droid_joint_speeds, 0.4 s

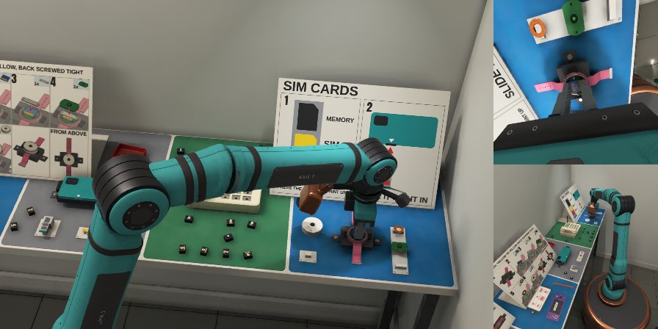R joints 35 14 93 0 73 -150, 654 -420 39, 0 0 -100, -91 -41 0, 19. Camera -457 -722 1312, 63 35 -69, 50 -87 2

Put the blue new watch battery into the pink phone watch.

[0.00, -0.01, 0.01, 0.00, -0.01, 0.00, 0.88]
